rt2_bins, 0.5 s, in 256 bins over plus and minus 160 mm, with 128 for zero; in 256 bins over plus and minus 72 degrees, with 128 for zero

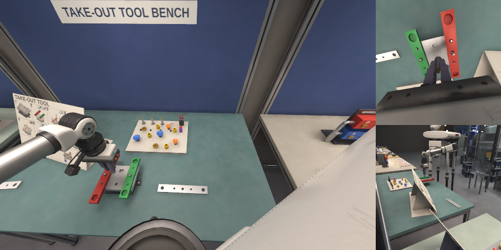R 624 86 136, 0 0 -100, 52 86 0, 11. Base. Camera 242 -40 628, 62 -35 -70, -49 -87 0

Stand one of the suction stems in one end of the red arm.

0 91 186 113 128 128 128 254 128 128 128
